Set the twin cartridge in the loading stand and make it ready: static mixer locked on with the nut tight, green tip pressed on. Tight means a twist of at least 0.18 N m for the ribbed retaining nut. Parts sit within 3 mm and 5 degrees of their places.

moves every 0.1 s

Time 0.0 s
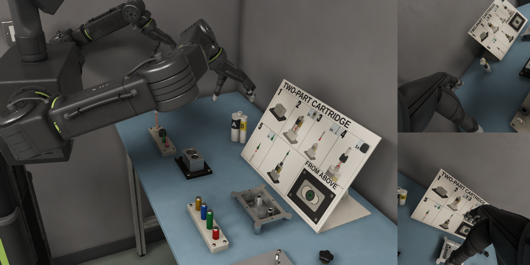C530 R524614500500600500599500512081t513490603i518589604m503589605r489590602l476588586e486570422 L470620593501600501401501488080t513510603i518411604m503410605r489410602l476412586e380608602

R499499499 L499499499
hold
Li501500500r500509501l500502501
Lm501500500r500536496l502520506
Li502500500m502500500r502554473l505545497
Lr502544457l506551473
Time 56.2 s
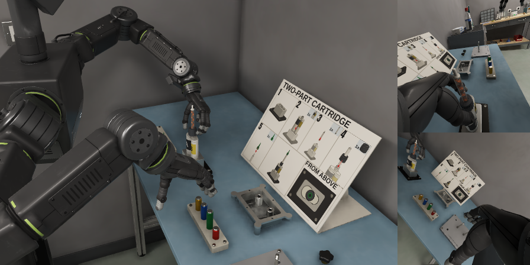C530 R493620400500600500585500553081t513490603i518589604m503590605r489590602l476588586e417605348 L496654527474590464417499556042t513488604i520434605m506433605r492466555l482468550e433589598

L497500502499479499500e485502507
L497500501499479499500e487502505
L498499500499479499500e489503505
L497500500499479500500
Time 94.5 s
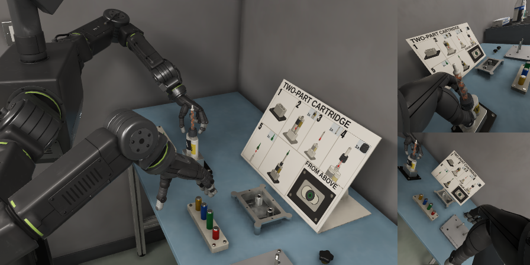C530 R493620400500600500585500553081t513490603i518589604m503590605r489590602l476588586e417605348 L495655527498589455400500504040t512487604i520435605m505434605r492466555l482467550e426592601

L499499500500478499500
L498499500500478500500
L498499500500478500500
L498499500500478500500
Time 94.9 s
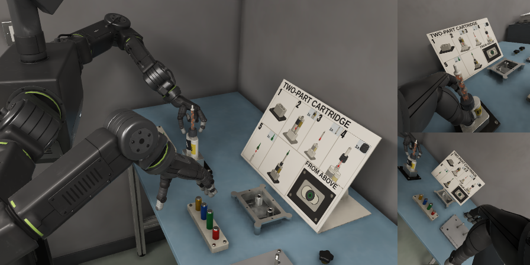C530 R493620400500600500585500553081t513490603i518589604m503590605r489590602l476588586e417605348 L495655527510590457403500477040t512487604i520435605m505434605r492466555l482467550e426595601

L498500500500478499500
L498500499500479499500
L498500499500479499500
L498499499500479500500e523499490
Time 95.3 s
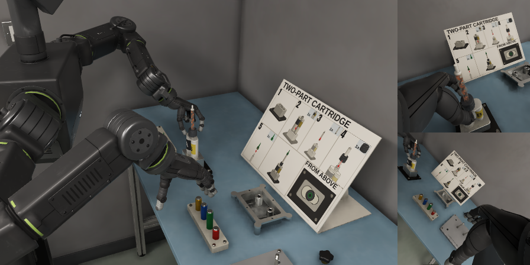C530 R493620400500600500585500553081t513490603i518589604m503590605r489590602l476588586e417605348 L495655527522589461412501452040t512487604i520435605m505434605r492466555l482467550e431598600

L497499499500478500500
L497499499500478500500e527497486
Re501502500 L497501497500479500500e536480479
L498500499500484500500e534467477
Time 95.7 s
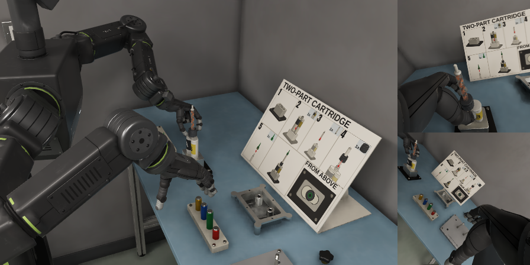C530 R493620400500600500585500553081t513490603i518589604m503590605r489590602l476588586e416603348 L494655527532589467427500431040t512487604i520435605m505434605r492466555l482467550e441596595

L499500501501490500500
hold
hold
hold
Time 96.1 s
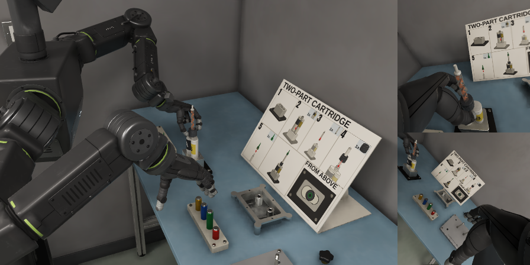C530 R493620400500600500585500553081t513490603i518589604m503590605r489590602l476588586e417605348 L495655527534589470432501427040t512487604i520435605m505434605r492466555l482467550e447589591

Lt500499500
hold
Lt500494500i500502500m500502500
Lt500497500
Lt500497500
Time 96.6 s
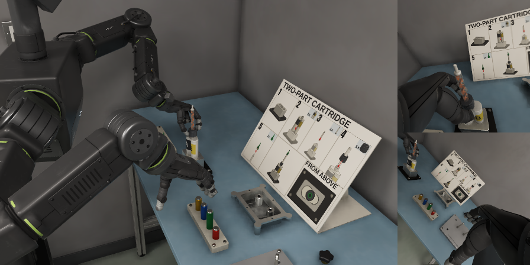C530 R493620400500600500585500553081t513490603i518589604m503590605r489590602l476588586e417605348 L495655527533589470432501427034t513484604i520437605m505436605r492466555l482467550e447589591

Lt501491499i500505500m500505500r500500498l500500499
Lt500498500i500500501m500501500r499500500l500499500
Lt500494499i500503500m500503500r500500499l500500499
Lt501489498i499506499m500505499r500500498l500500498
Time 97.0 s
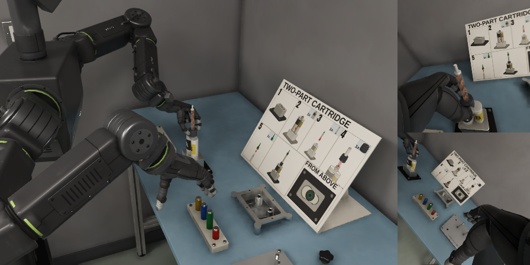C530 R493620400500600500585500553081t513490603i518589604m503590605r489590602l476588586e417605348 L495655527533589470432501427027t513479604i520439605m505439605r492466554l482467549e447589591

Lt501484496i499509498m500508498
L499500501r500500498l501500498
Lt501486496i499509498m500507498r500500498l501499498
Lt501489497i499508499m500506499r500500498
Lt500491498i500506499m500504499r500500498l500500498
Lr500500498l500500498
Lr500500498
